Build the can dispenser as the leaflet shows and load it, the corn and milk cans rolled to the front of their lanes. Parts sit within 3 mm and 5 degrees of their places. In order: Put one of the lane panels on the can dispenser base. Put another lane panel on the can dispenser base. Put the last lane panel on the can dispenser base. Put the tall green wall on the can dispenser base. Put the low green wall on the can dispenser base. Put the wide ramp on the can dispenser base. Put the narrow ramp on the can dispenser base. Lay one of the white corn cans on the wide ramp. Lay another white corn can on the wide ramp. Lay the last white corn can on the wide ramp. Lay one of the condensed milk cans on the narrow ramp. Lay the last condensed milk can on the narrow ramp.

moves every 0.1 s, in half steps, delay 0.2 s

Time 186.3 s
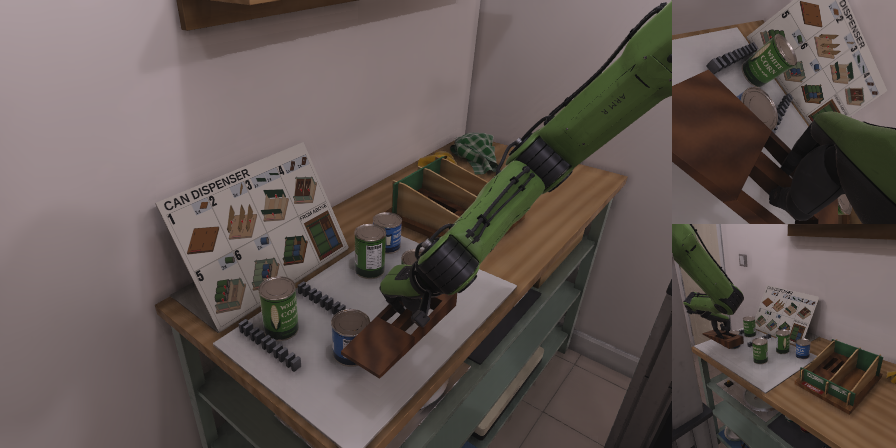C531 R527653426526593525428502569003t515533624i516559625m507544564r490538558e585589448

hold
hold
R486494511501490504500
R469492520499478506500
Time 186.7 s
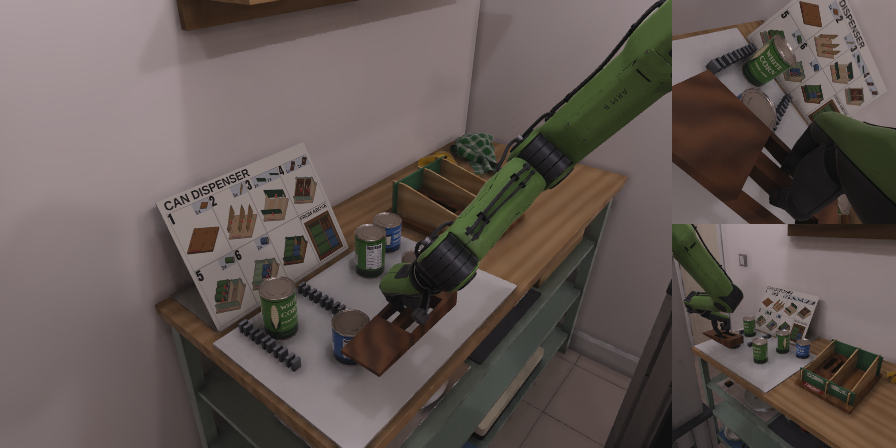C531 R527653426526593524428502569003t515533624i516559625m507544564r490538558e585589448

R454488525499468508500
R446486528500462510500
R444486528500460510500
R446490530502458510500
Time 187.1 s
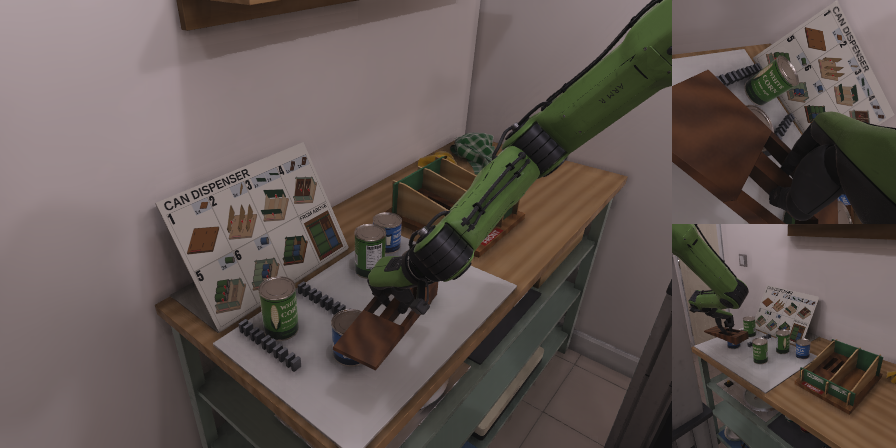C531 R519651430517594528417499555003t515533624i516559625m507544564r490538558e583585452

R445490532502458510500
R445488532502458510500
R447484532502458510500
R451480531501458508500
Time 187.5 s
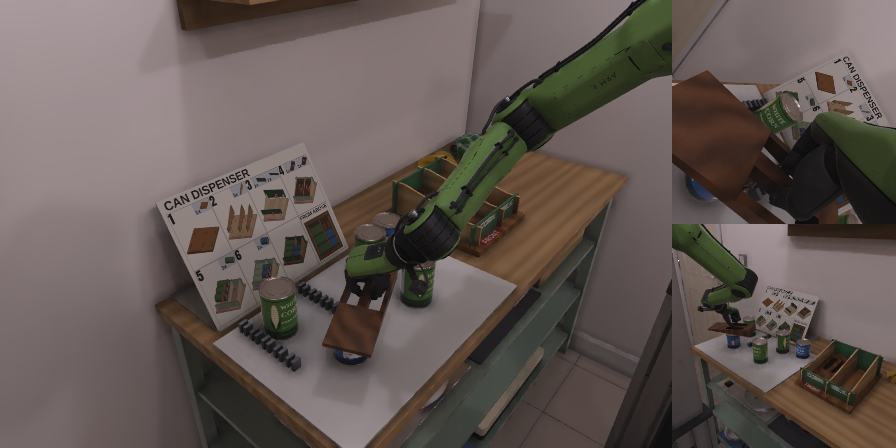C531 R506649436501595532404492527003t515533624i516559625m507544564r490538558e580577461

R453480531503458506500
R452480529503458506500
R454480529503458504500
R456476526502458502500
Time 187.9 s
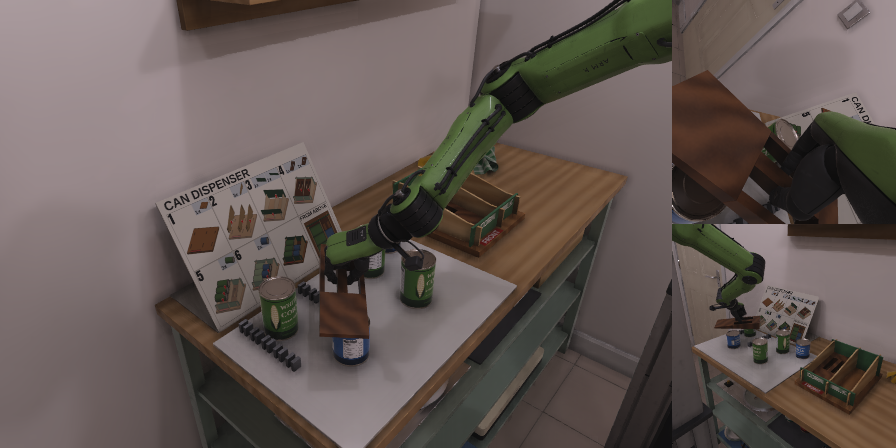C531 R494645443485594532401487492003t515533624i516559625m507544564r490538558e574562470

R458472524502460502500
R459470522502462500500
R468476516502468500500
R479482510502476500500
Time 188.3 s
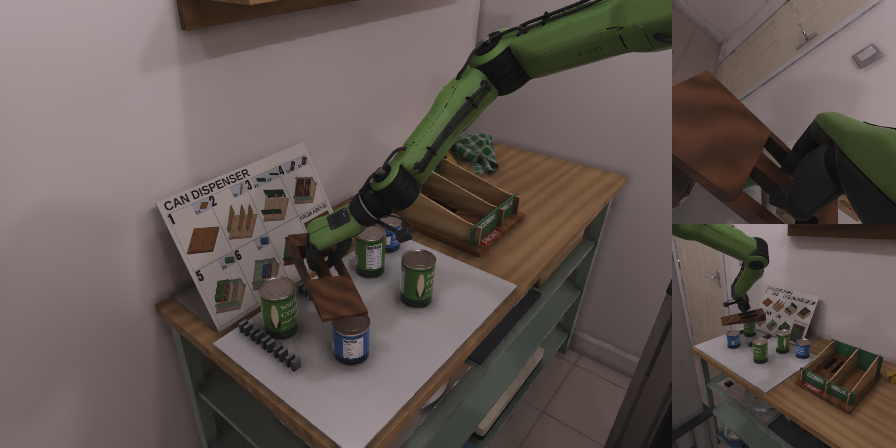C531 R486641448476593528407486466003t515533624i516559625m507544564r490538558e570554472

R491490506
hold
hold
R500498498
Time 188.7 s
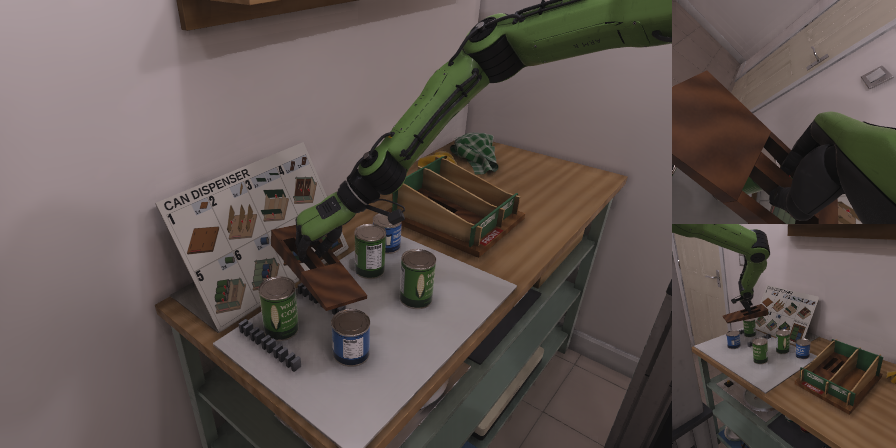C531 R482638450473593525413487453003t515533624i516559625m507544564r490538558e566548473

hold
B500500495
B500500484
R502498500 B500500471
R503498504 B500500459
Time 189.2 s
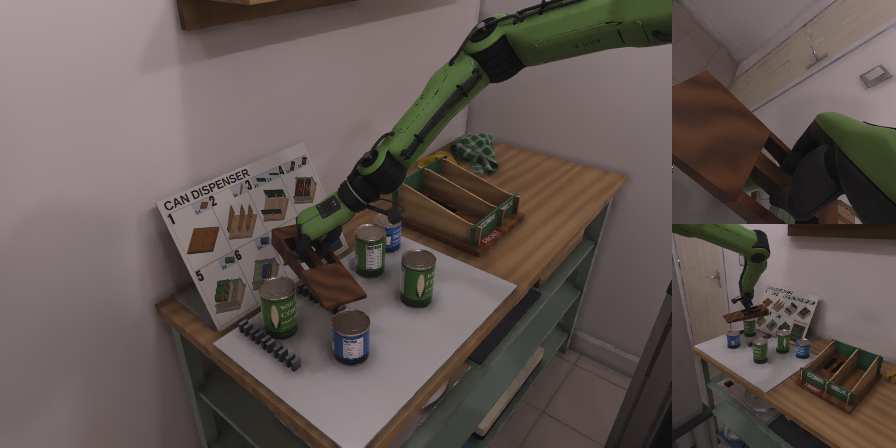C531 R482638452473593526412487455003t515533624i516559625m507544564r490538558e568548474

B500500449
B500500441
R500498502 B500500434
B500500428
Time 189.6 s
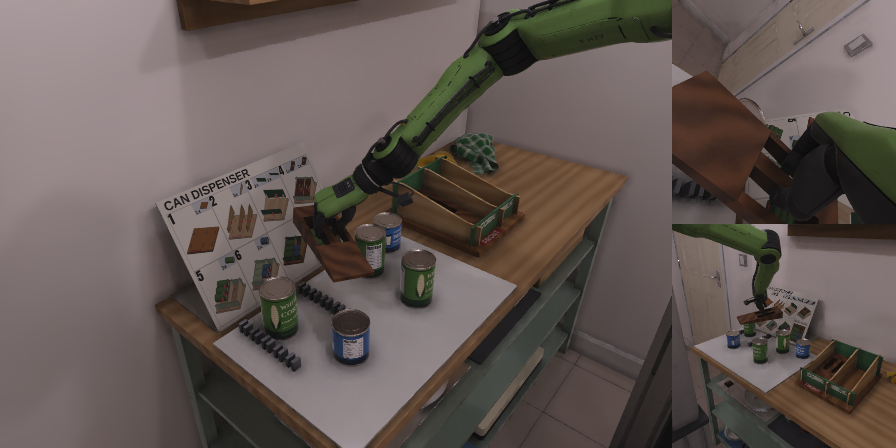C531 R491638474477593529407487466003t515533624i516559625m507544564r490538558e576548483

R502498500 B500500423
B500500421
R502498500 B500500421
B500500423
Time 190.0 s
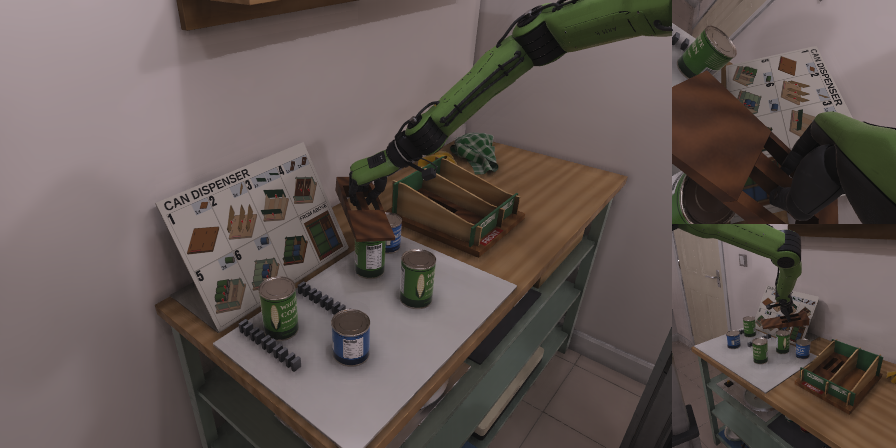C531 R515638514485593534401487490003t515533624i516559625m507544564r490538558e602548503

B500500427
B500500432
B500500438
B500500446
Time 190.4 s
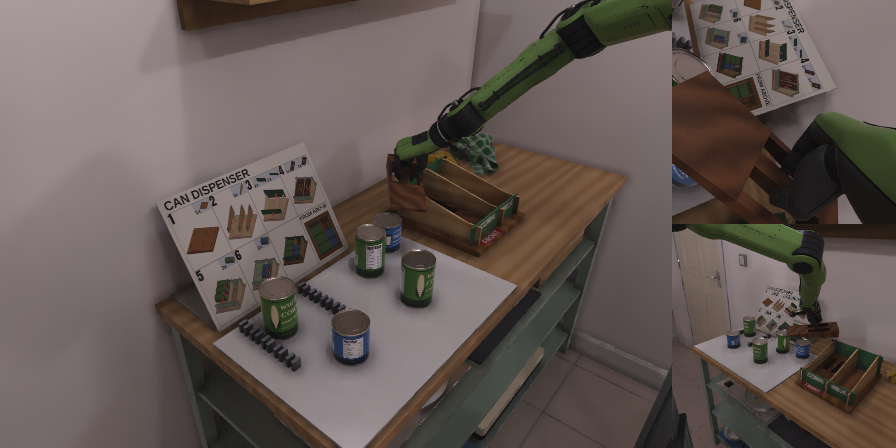C531 R541638540491593536401487509003t515533624i516559625m507544564r490538558e621548511

R499498496 B500500457
R497498496 B500500468
B500500479
R497498496
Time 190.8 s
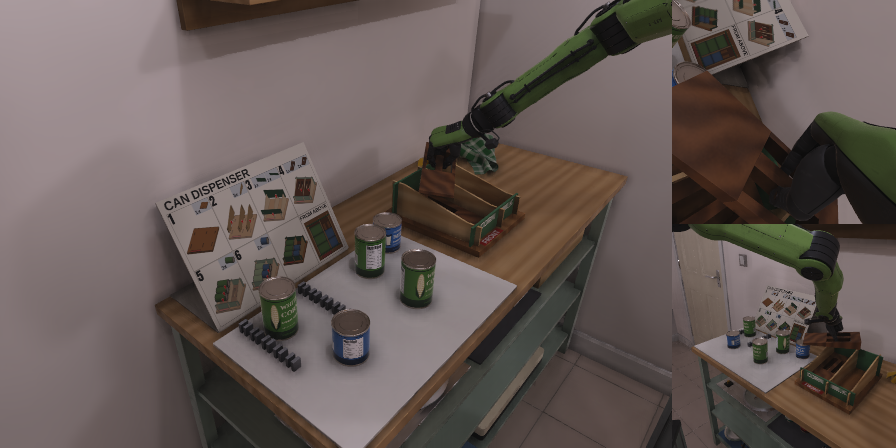C531 R564638556497593537404487524003t515533624i516559625m507544564r490538558e641548516

hold
hold
R500498498
hold
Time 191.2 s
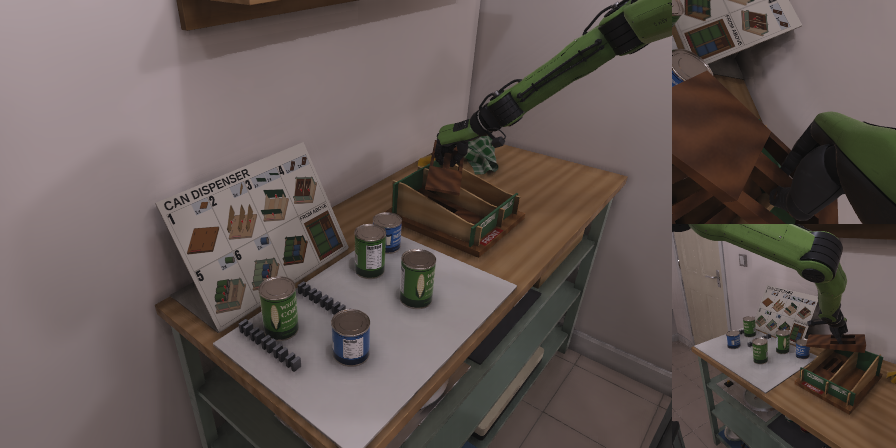C531 R568638558498593537404487526003t515533624i516559625m507544564r490538558e645548517

hold
R501492508500490498500
R502486520500480498500
R503480530500470498500
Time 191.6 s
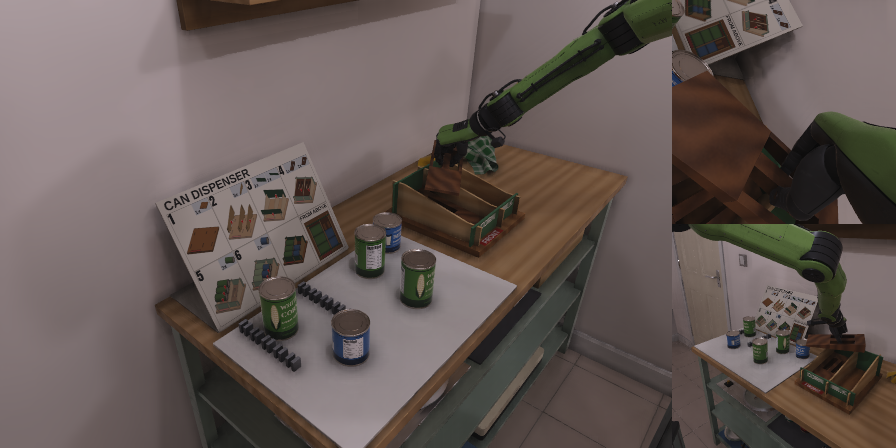C531 R568637559497593537404488523003t515533624i516559625m507544564r490538558e645547517

R508476533499464496500
R510468533501460496500
R513464528501460496500
R515456526501460496500
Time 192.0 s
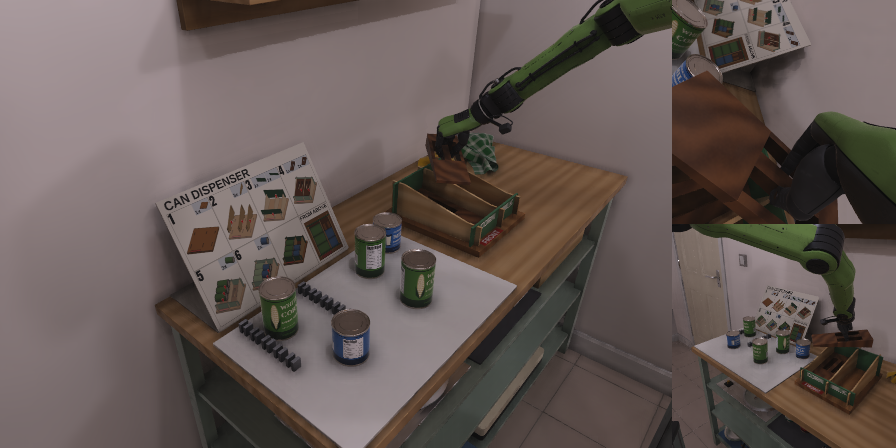C531 R569633565490593535400490498003t515533624i516559625m507544564r490538558e642542519

R519452525499460496500
R522448522499462496500
R526444520501460496500
R531440517501460496500
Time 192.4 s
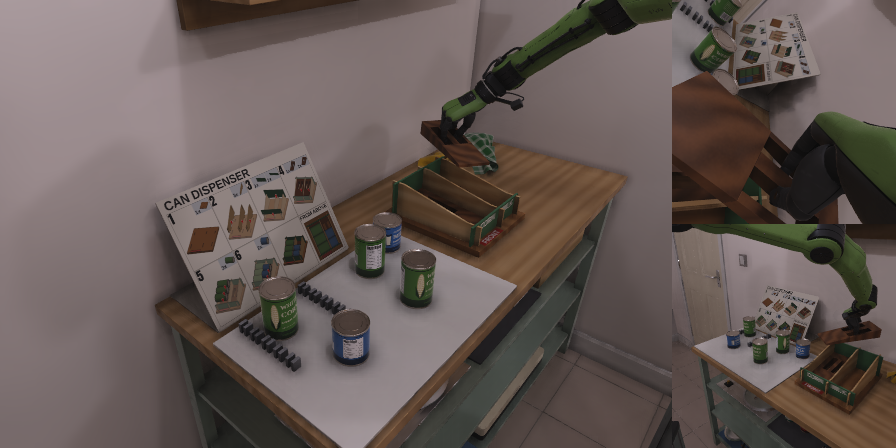C531 R572623570483593532405493469003t515533624i516559625m507544564r490538558e639537520

R537434516501460496500
R539428511501460496500
R536428508501460496500
R529438503501468496500
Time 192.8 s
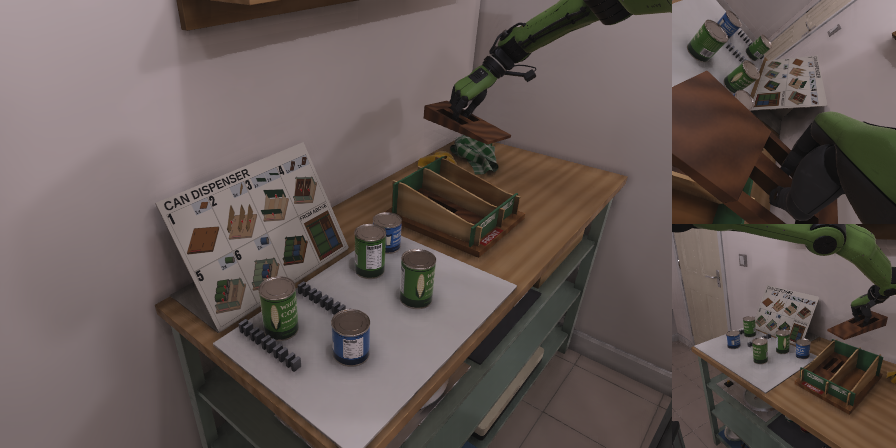C531 R580609574477594526419496442003t515533624i516559625m507544564r490538558e635532521

R520452500502476498500
R512474498
R504490499
R502498500500500498500
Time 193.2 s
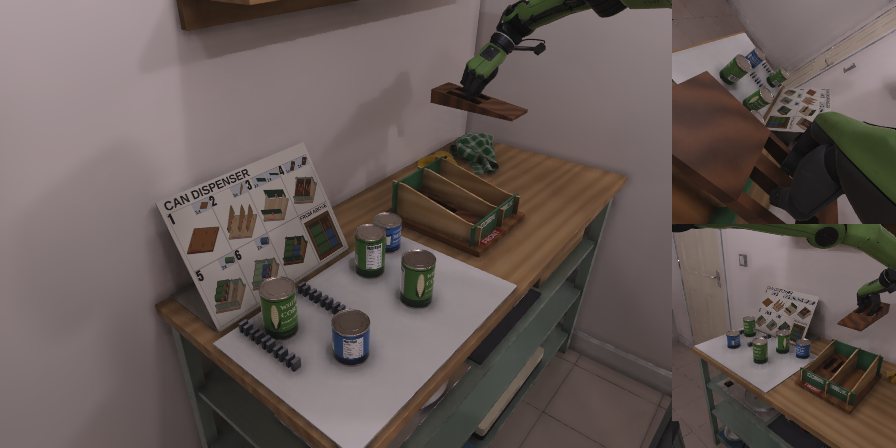C531 R584599574474594523430498428003t515533624i516559625m507544564r490538558e633530521

hold
hold
R497506494
R496512491
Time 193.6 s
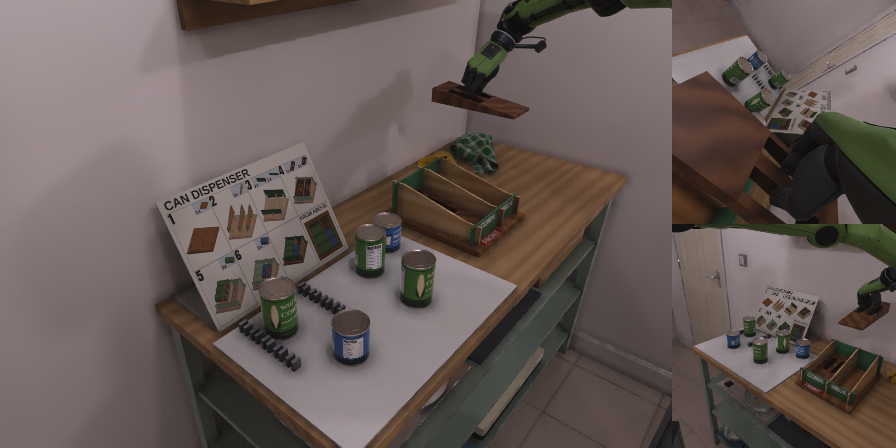C531 R585599574474594523430498428003t515533624i516559625m507544564r490538558e632529521

R499510494
hold
hold
hold
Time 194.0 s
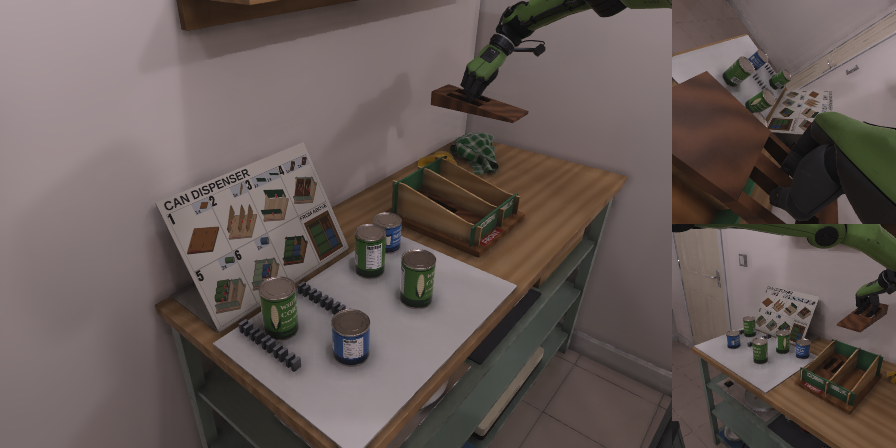C531 R584601573474594523430498428003t515533624i516559625m507544564r490538558e633530521

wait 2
R500504498e502508500
R500514498e502518500
R500526500e502530500
R500538500e502540500
R500548500e502546500
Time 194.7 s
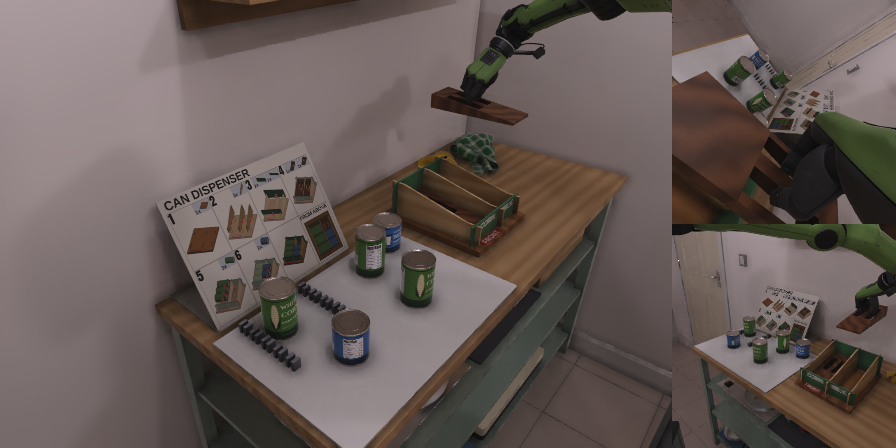C531 R584605573474594523430498428003t515533624i516559625m507544564r490538558e633533521

R500556500e504548499
R500552500e504548499
R500544500498500500500e502546500
R500544500e502546500
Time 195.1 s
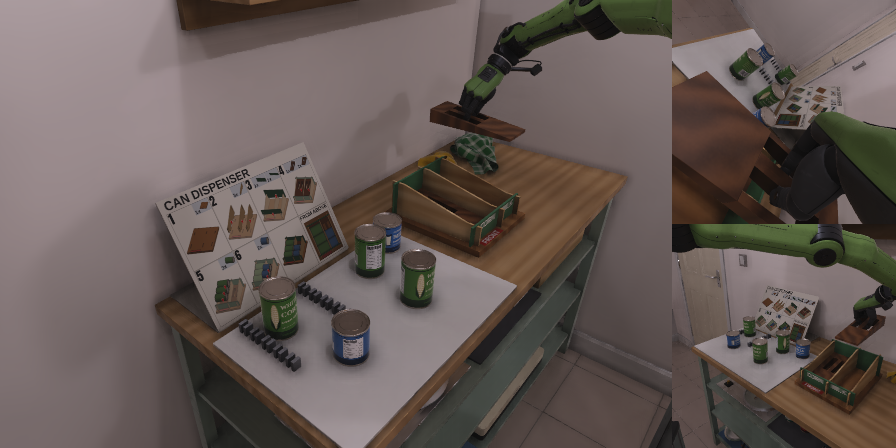C531 R584616573474594523430499428003t515533624i516559625m507544564r490538558e633543521

R500544500e502546500
R500542500e500544500
R500544502e500546500
R500544500e500546500
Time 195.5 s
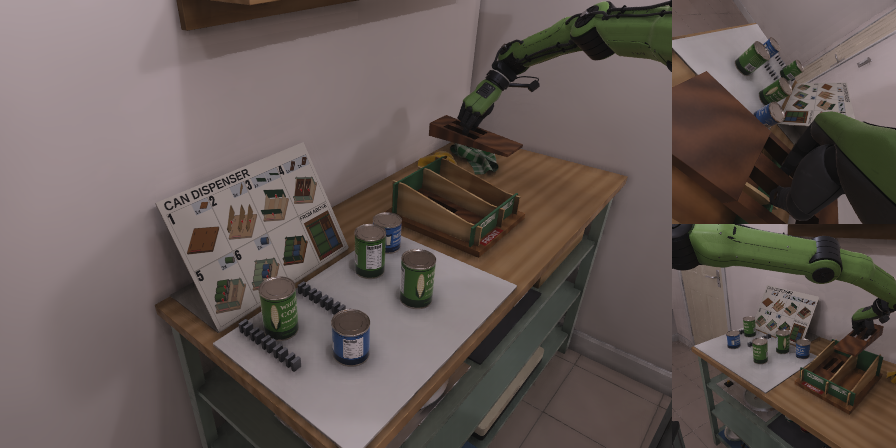C531 R584626573474594523430498429003t515533624i516559625m507544564r490538558e633553521

R500544500e500546500
R498544500e500544500
R500544502e500546500
R500546500e502546500
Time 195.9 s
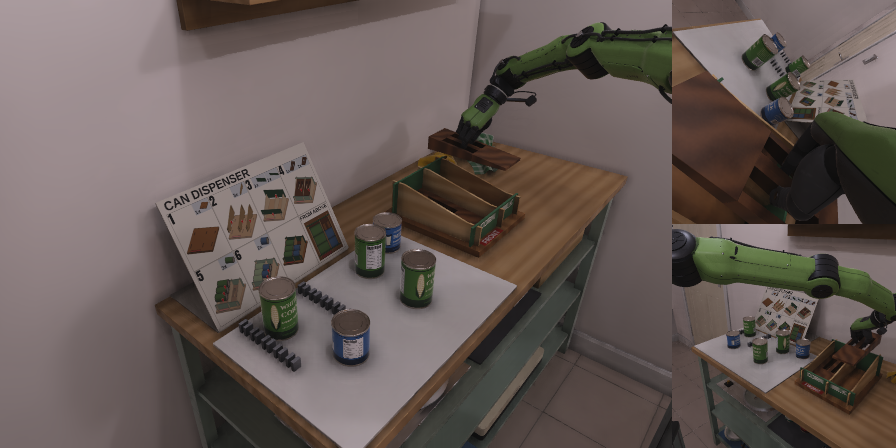C531 R584636573474594523430498429003t515533624i516559625m507544564r490538558e633563521

R500544500e500546500
R500538500e498544500
R500526500e498538500
R500514500e498522500
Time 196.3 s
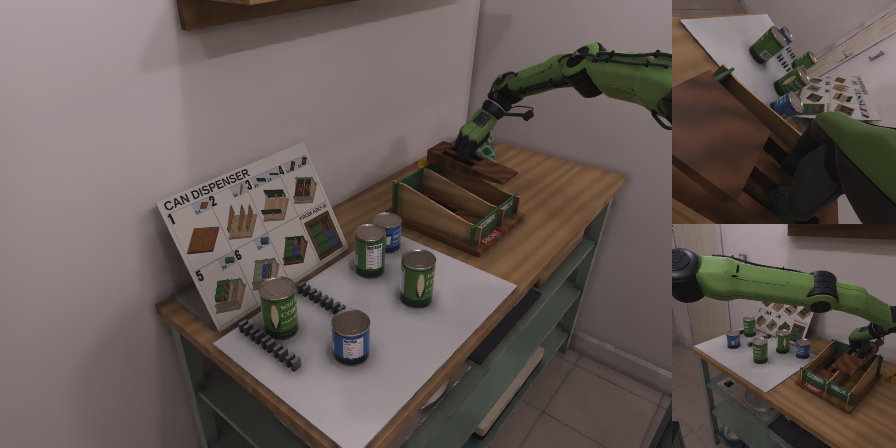C531 R584645573474594522430498428003t515533624i516559625m507544564r490538558e633573521

hold
R500500498
hold
hold
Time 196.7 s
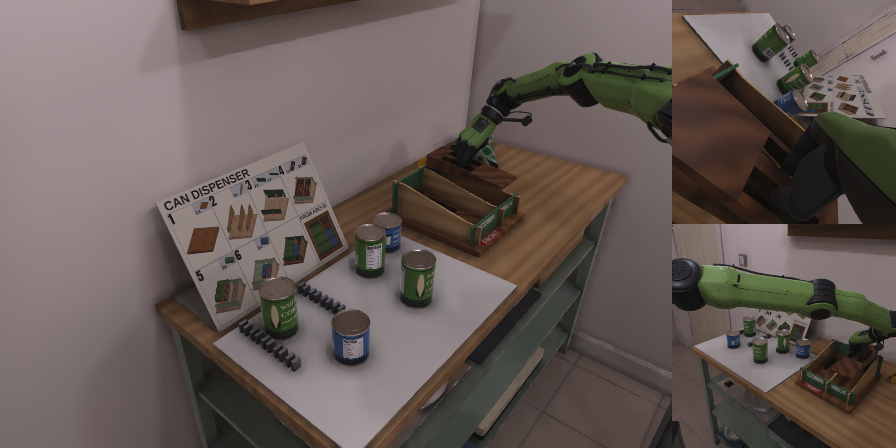C531 R584647573474594522430498428003t515533624i516559625m507544564r490538558e633576521

hold
R502496500500500502500
R502494502
hold
hold
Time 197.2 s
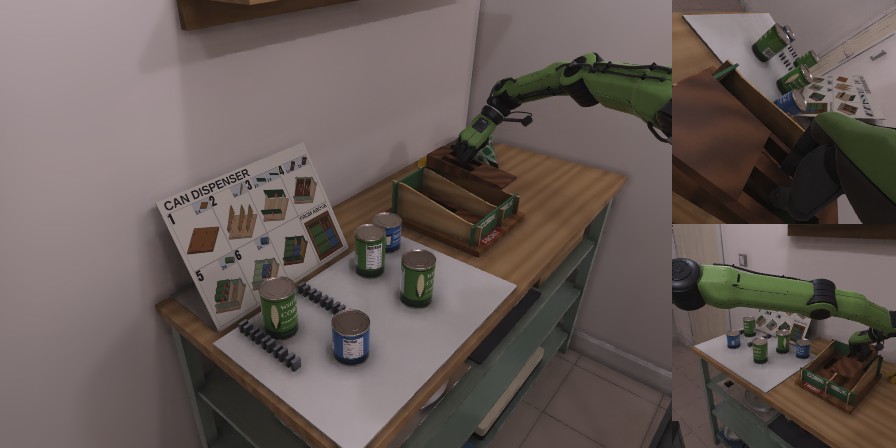C531 R584647573473594522430497428003t515533624i516559625m507544564r490538558e633576521

hold
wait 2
R502502498
R500506498e500508500
R500506500e500512500
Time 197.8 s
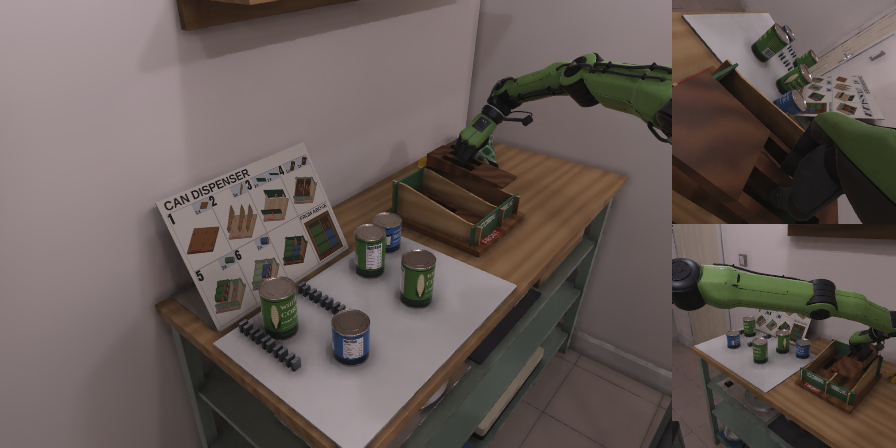C531 R584647573473594522430497428003t515533624i516559625m507544564r490538558e633576521

R500506500e498512500
R500506500e500510500
R500506498e500508500
R502506498e498510500
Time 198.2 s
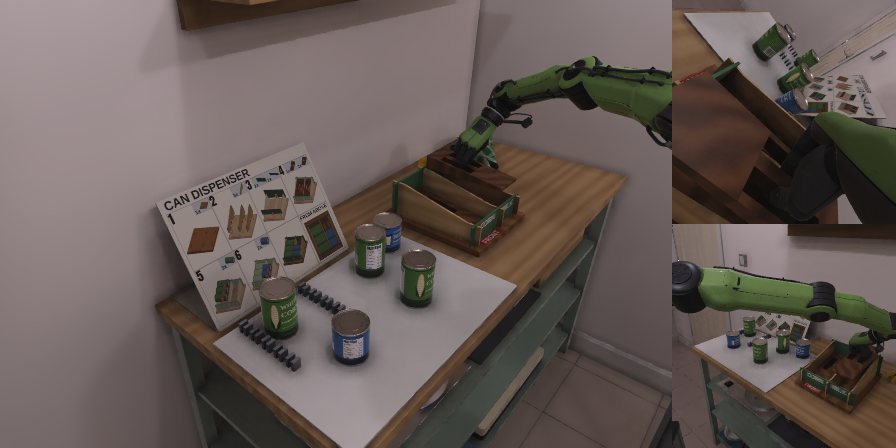C531 R584649573473594522430497428003t515533624i516559625m507544564r490538558e633578521

R502504498e498508500
R502502500e500506500
R500500500e500502500
hold
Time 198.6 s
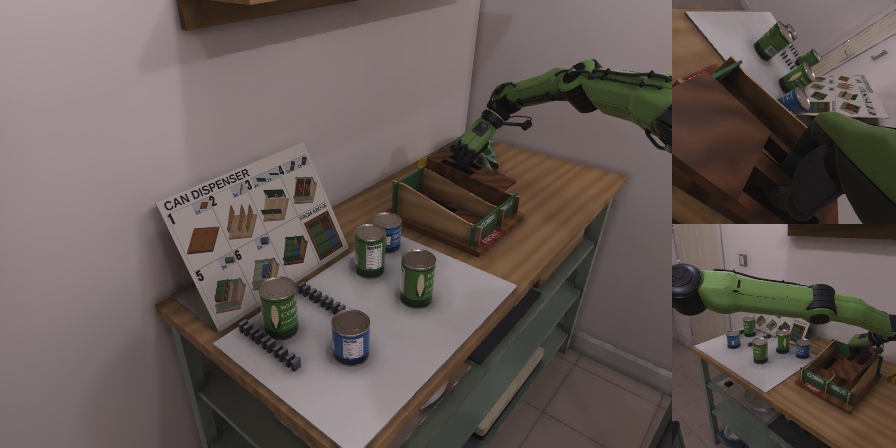C531 R585650573473594522430497428003t515533624i516559625m507544564r490538558e633579521

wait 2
R500506498e500508500
R500520498e500522500
R500532500e500536500
R500534500e500540500
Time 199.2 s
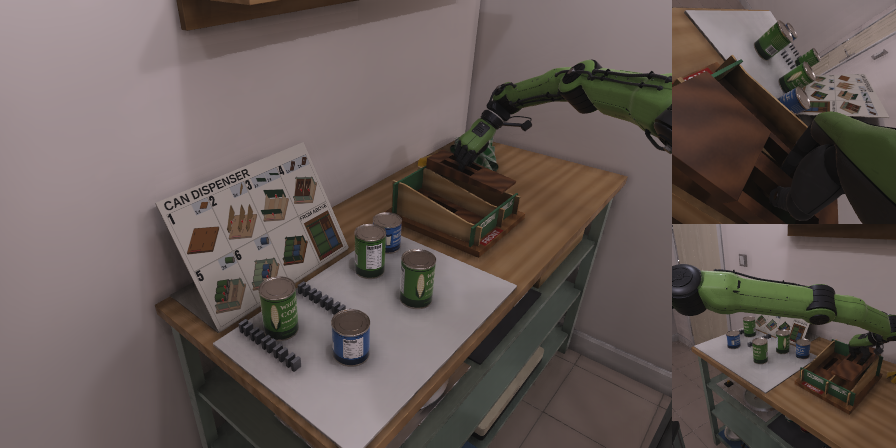C531 R584651573473594522430497428003t515533624i516559625m507544564r490538558e633581521

R500526500e498530500
Re500514500
hold
hold
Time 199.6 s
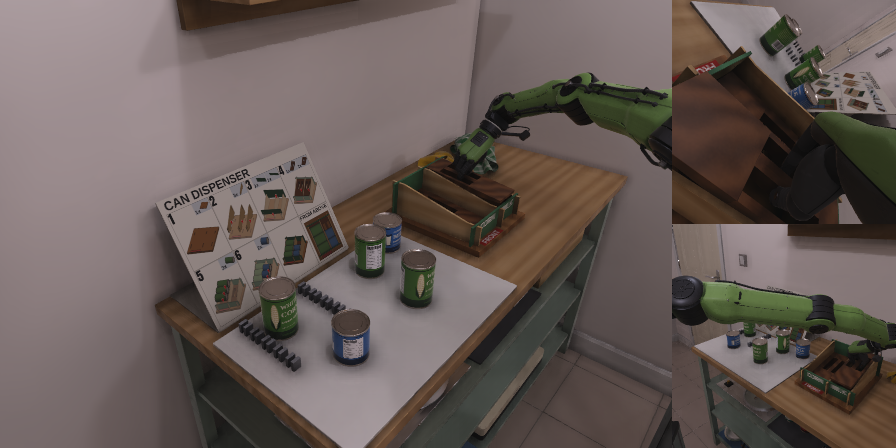C531 R584658573473594522430497428003t515533624i516559625m507544564r490538558e633587521

hold
hold
R498492502
R496484503
R496486503
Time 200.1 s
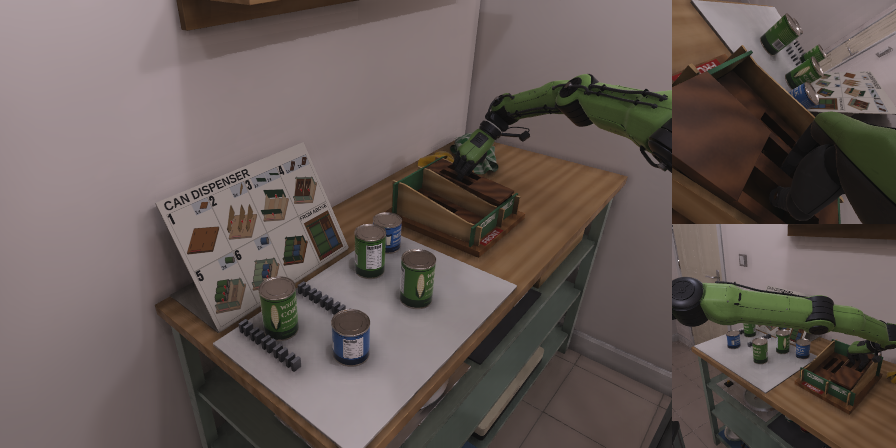C531 R584658573473594522430497428003t515533624i516559625m507544564r490538558e633587521

hold
hold
hold
hold
hold
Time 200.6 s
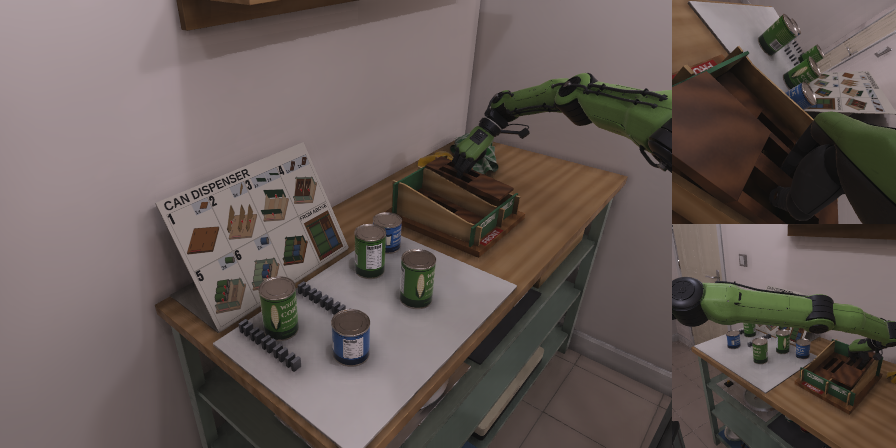C531 R584656574473594523430497428003t515533624i516559625m507544564r490538558e632586521

R500506498e500512500
R500520498e500524500
R500530500e500532500
R500524500e500528500
R500510500e500514500
Re500504500
